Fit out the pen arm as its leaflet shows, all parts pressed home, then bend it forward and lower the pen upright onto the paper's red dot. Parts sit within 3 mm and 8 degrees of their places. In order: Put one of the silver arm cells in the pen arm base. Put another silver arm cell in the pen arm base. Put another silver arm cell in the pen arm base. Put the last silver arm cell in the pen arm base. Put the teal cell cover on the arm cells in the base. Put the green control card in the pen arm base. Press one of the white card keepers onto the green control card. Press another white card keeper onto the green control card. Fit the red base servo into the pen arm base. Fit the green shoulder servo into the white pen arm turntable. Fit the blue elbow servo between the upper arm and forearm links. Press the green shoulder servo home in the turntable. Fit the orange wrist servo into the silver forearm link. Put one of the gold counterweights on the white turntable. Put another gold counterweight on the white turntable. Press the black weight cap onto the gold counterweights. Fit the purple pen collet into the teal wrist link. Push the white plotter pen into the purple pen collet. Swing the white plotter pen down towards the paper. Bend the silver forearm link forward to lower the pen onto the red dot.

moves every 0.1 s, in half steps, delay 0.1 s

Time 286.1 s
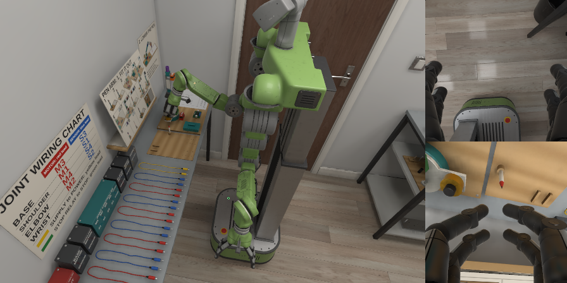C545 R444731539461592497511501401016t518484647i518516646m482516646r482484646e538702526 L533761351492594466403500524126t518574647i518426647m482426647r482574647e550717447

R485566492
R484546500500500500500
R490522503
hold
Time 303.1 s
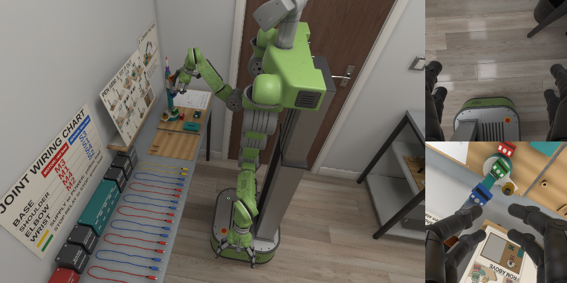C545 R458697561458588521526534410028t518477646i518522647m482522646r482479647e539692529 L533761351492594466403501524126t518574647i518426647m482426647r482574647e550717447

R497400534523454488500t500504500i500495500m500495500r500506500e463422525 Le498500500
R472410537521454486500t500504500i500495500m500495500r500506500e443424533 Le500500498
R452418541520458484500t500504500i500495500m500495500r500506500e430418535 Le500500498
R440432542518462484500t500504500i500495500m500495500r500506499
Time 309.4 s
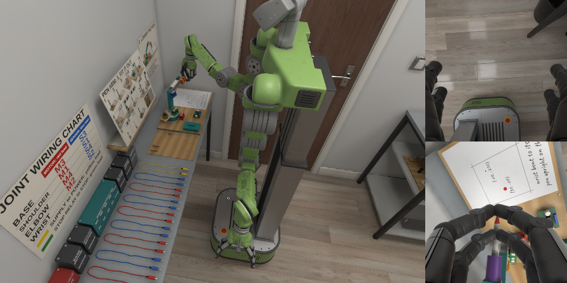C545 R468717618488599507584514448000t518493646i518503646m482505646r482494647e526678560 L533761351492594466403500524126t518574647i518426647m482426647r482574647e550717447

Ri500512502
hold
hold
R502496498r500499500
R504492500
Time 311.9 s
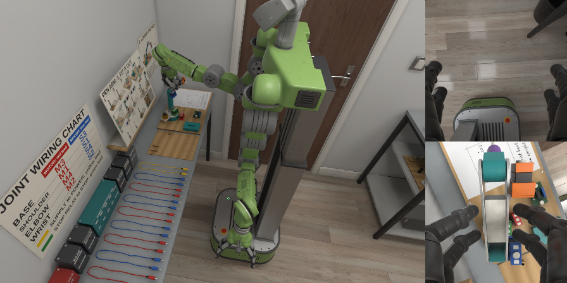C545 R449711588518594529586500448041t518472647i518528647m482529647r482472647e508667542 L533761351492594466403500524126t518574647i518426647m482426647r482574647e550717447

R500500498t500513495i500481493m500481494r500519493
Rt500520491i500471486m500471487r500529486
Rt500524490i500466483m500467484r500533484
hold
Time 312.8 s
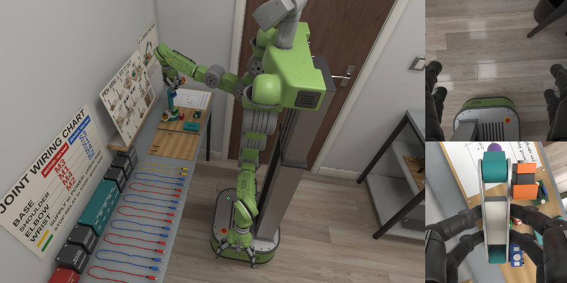C545 R449712589516595527586500449023t518481646i518520646m482520645r482480646e510668544 L533761351492594466403500524126t518574647i518426647m482426647r482574647e550717447

R523518536475500514500
R523518534475500514500
R521520532475500514500
R521522532474500516500
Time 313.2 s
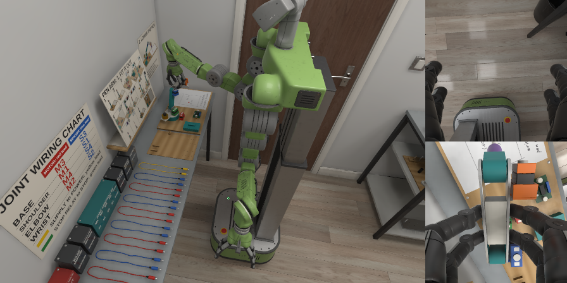C545 R453715595505599509586500449023t518480646i518520646m482520645r482480646e514671550 L533761351492594466403500524126t518574647i518426647m482426647r482574647e550717447

R521524530474500516500
R521526530477502514500
R519528528477502514500
R520528526474500516500
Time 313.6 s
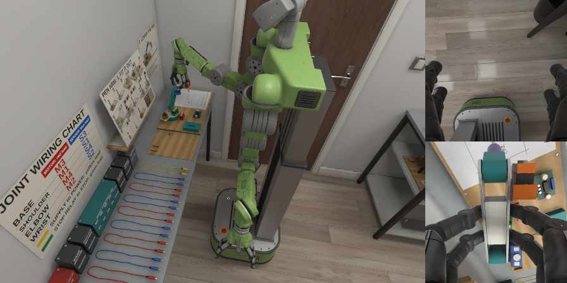C545 R456720600495599491586500448023t518480646i518520646m482520645r482480646e518673558 L533761351492594466403500524126t518574647i518426647m482426647r482574647e550717447

R518530524474500516500
R518532524477500514500
R516530522479502514500
R514528517481502512500
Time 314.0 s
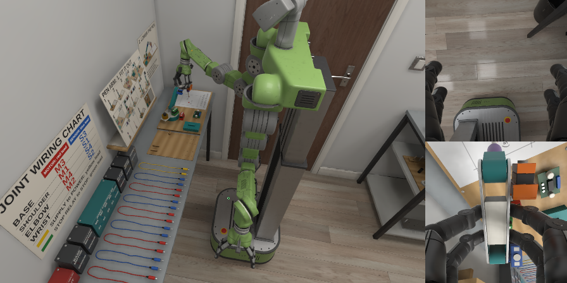C545 R459726605485595474586500449023t518480646i518520646m482520645r482480646e521676565 L533761351492594466403500524126t518574647i518426647m482426647r482574647e550717447

R511518511487500509500
R507508507494500503500
hold
hold
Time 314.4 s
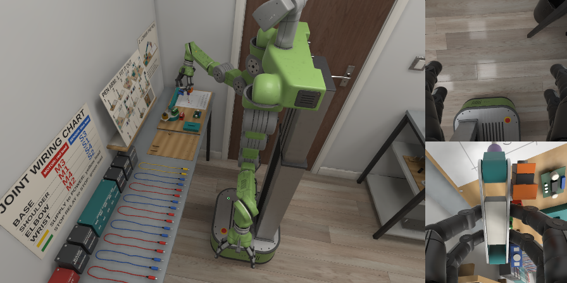C545 R460730607479591465586500448023t518480646i518520646m482520645r482480646e522677569 L533761351492594466403500524126t518574647i518426647m482426647r482574647e550717447

R506500501500502500500
R508500501
R508500501500502500500
hold
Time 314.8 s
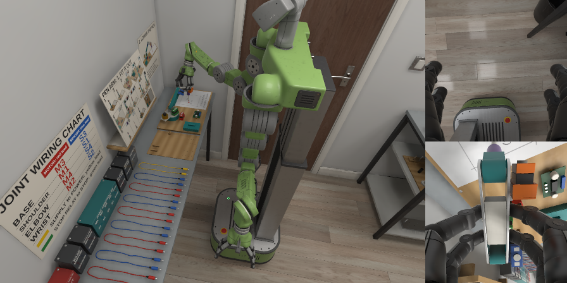C545 R460730607478591464585500448023t518480646i518520646m482520645r482480646e523677569 L533761351492594466403501524126t518574647i518426647m482426647r482574647e550717447

hold
R508504503496500502500
R508508505494500503500
R508506505
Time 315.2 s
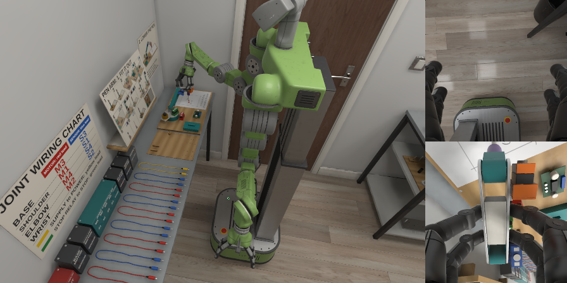C545 R461730607478590464585500448023t518480646i518520646m482520645r482480646e523677569 L533761351492594466403501524126t518574647i518426647m482426647r482574647e550717447

hold
hold
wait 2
R502498500
hold
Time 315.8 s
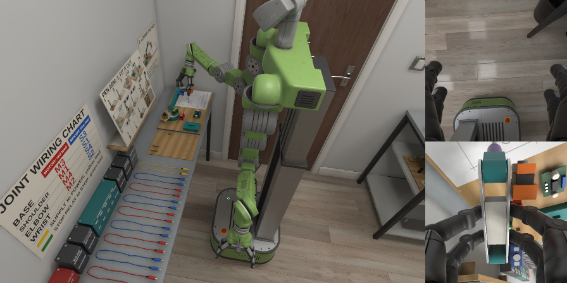C545 R461731607477590462585500448023t518480646i518520646m482520645r482480646e523677570 L533761351492594466403501524126t518574647i518426647m482426647r482574647e550717447

hold
hold
R502498498
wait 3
Rt500516494i500476490m500476490r500523490
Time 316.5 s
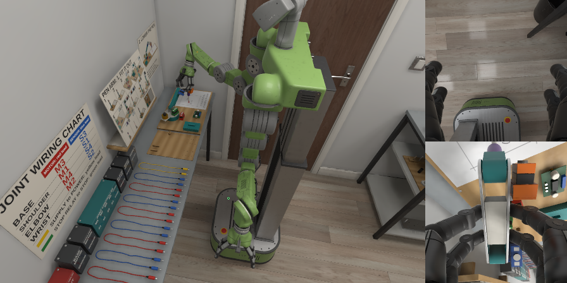C545 R461731607477590462585500447023t518480646i518520646m482520645r482480646e523677570 L533761352492594466403501524126t518574647i518426647m482426647r482574647e550717447

Rt500505499i500493498m500493498r500507498
Rt500499500i500501500m500501500r500499500
Rt500499500i500501500m500501500r500499500
Rt500498500i500501500m500501500r500499500
Rt500498500i500502500m500502500r500498500
Rt500494500i500506500m500506500r500494500
Rt500494500i500506500m500506500r500493500
Rr500495500
hold
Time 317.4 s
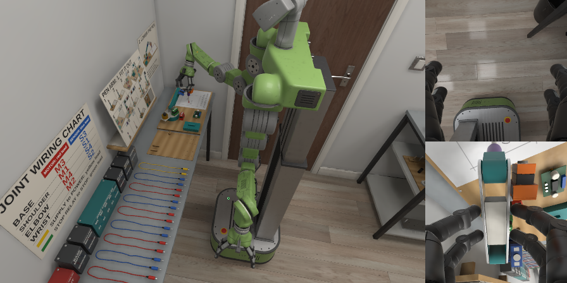C545 R461731607477590462585500447035t518474646i518525646m482525646r482475646e523677570 L533761352492594466403501524126t518574647i518426647m482426647r482574647e550717447

hold
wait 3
R502494500
R507482509
R519468510500504500500
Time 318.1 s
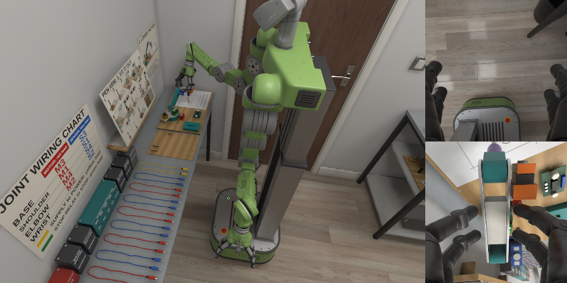C545 R461730607477590462585500447041t518471646i518529646m482529646r482471646e523677570 L533761352492594466403501524126t518574647i518426647m482426647r482574647e550717447

R541452496502512498500
R559446472504520496500t500496500i500504500m500504500r500496500
R571446449505528494500t500491500i500509500m500509500r500491500
R577454431503532494500
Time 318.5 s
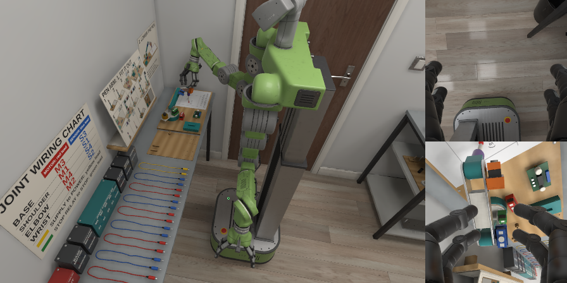C545 R470721605474591467579500439045t518469646i518530646m482530646r482470646e529677566 L533761352492594466403501524126t518574647i518426647m482426647r482574647e550717447

R575458427503534494500
R567464434503532494500
R549476451500524496500
R533488467498514496500
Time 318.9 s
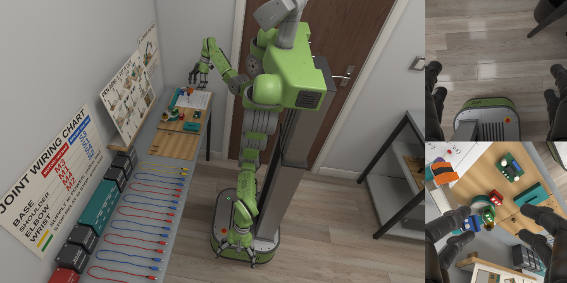C545 R483713593470592476564501423058t518463646i518537646m482537646r482463646e543682549 L533761351492594466403501524126t518574647i518426647m482426647r482574647e550717447

R518496484498506498500
R507498495498502498500
hold
hold
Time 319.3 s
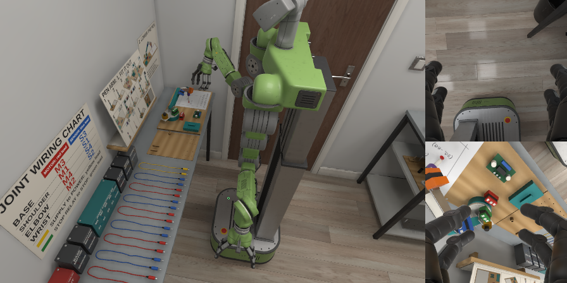C545 R487712589469593478558500419059t518462646i518537646m482537646r482463646e547683543 L533761351492594466403500524126t518574647i518426647m482426647r482574647e550717447

hold
hold
hold
hold
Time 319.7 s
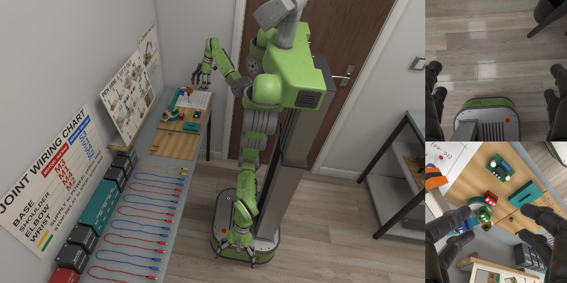C545 R487712589470593478558500419059t518462646i518537646m482537646r482463646e546682544 L533761351492594466403500524126t518574647i518426647m482426647r482574647e550717447

hold
hold
hold
hold
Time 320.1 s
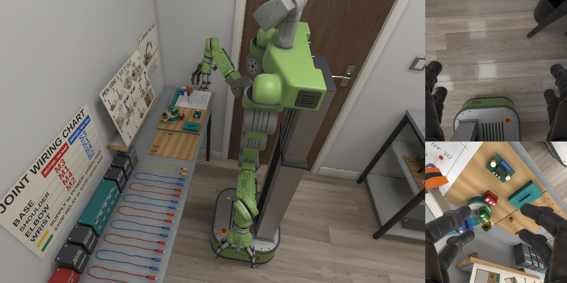C545 R487712589470593478558500419059t518462646i518537646m482537646r482463646e546682544 L533761351492594466403500524126t518574647i518426647m482426647r482574647e550717447

done
